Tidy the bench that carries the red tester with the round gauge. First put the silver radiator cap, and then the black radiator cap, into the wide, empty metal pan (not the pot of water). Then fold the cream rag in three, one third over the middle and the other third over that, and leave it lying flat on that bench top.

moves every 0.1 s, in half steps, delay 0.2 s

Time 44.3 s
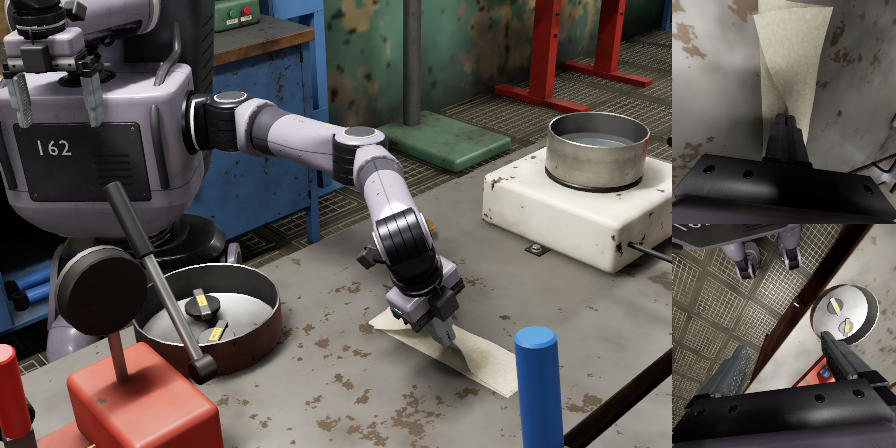C528 R398597523500600500600500492094e342561564 L533669485530591528574460553002e505623540

L501500502
hold
hold
hold
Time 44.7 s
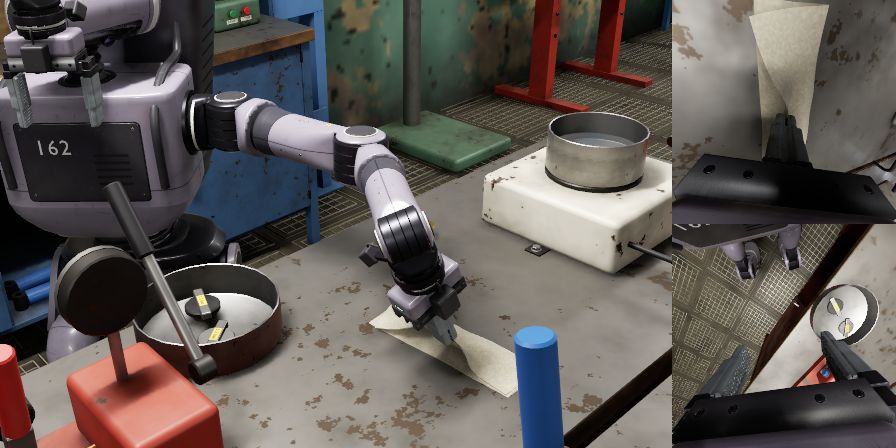C528 R398597522500600500600500492094e342561564 L533669485530591527574460553002e506623541

L500500500500500500538
hold
hold
hold
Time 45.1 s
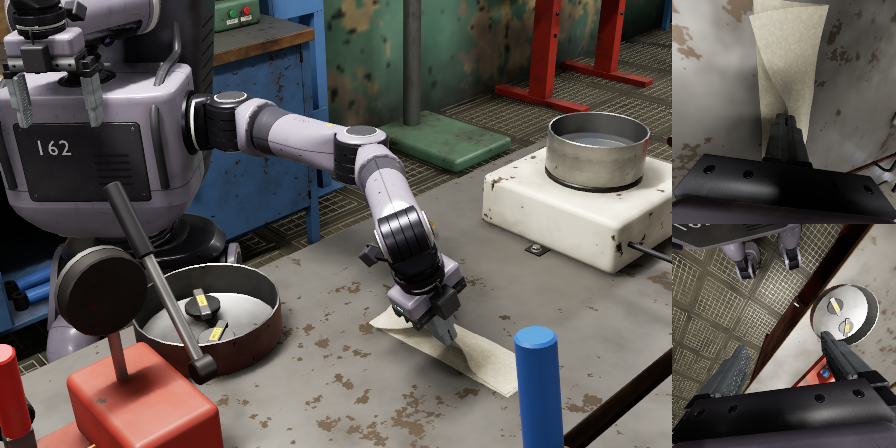C528 R398597522500600500600500492094e342561564 L533669485530591527574460553002e506623541

hold
hold
L499500498
L488494489
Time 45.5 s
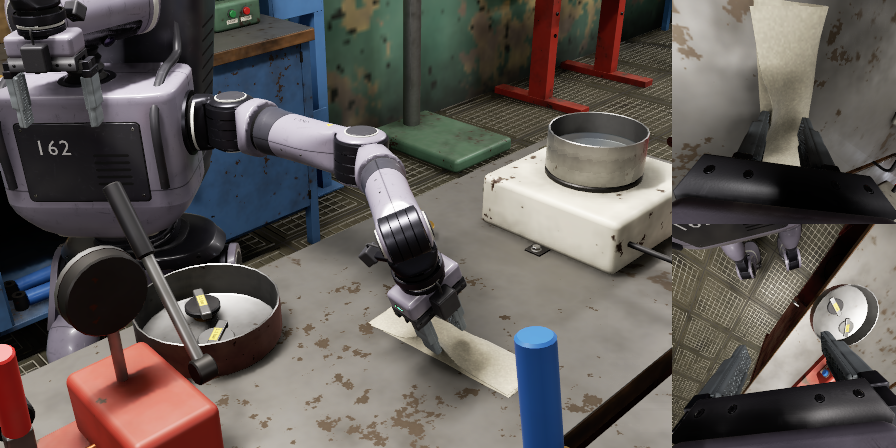C528 R398597522500600500600500492094e342561564 L533669485530591527574460553040e506623541

L478484480498498501500
L478468480493490504500
L483456487486484508500
L480440503481486512500e520474525
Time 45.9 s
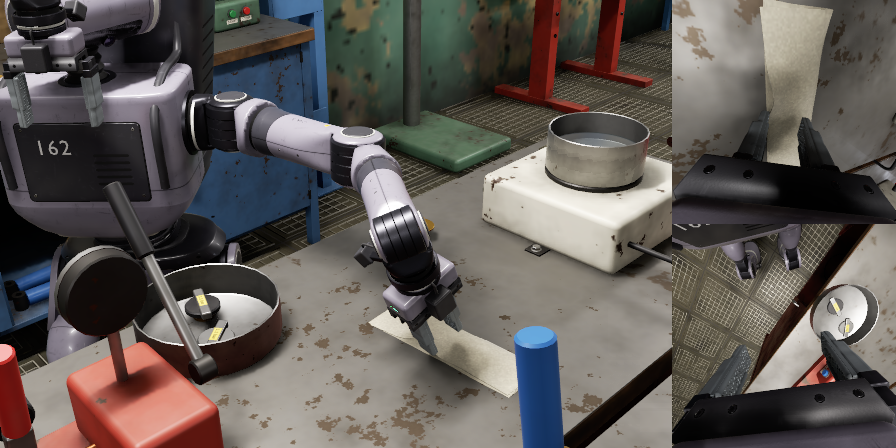C528 R398597522500600500600500492094e342561564 L530666482529592527574461555040e503621538

L478428521481490514500e537472548
L477420538481494519500
L476416548480498522500e543480565
L478422549482500521500e536470562
